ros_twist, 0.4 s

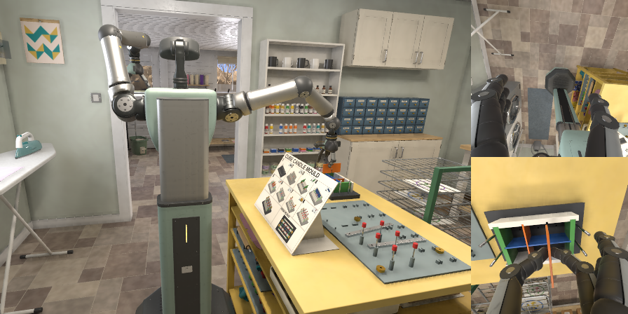R 86 -820 987, 6 -7 -100, 100 -2 6, 0, tips 0 -9 144, 23 78 145, 0 7 146, -23 87 142. L 509 228 1362, 0 0 -100, 0 -100 0, 126, tips 0 76 145, 23 -74 147, 0 -74 147, -23 -74 147. Base. Camera -1266 64 1432, 94 -23 -26, -24 -97 3

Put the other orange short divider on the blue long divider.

right_twist: {linear: {x: 0.006, y: -0.003, z: -0.026}, angular: {x: -0.02, y: -0.03, z: 0.00}}
right_gripper: {position: 0.000}
right_thumb: {thumb_x: 0.000, thumb_y: 0.000, thumb_z: 0.000}
right_index: {index_x: 0.000, index_y: 0.000, index_z: 0.000}
right_middle: {middle_x: 0.000, middle_y: 0.000, middle_z: 0.000}
right_ring: {ring_x: 0.000, ring_y: 0.000, ring_z: 0.000}
left_twist: {linear: {x: 0.000, y: 0.000, z: 0.000}, angular: {x: 0.00, y: 0.00, z: 0.00}}
left_gripper: {position: 0.126}
left_thumb: {thumb_x: 0.000, thumb_y: 0.000, thumb_z: 0.000}
left_index: {index_x: 0.000, index_y: 0.000, index_z: 0.000}
left_middle: {middle_x: 0.000, middle_y: 0.000, middle_z: 0.000}
left_ring: {ring_x: 0.000, ring_y: 0.000, ring_z: 0.000}
cmd_vel: {linear: {x: 0.000, y: 0.000}, angular: {z: 0.000}}
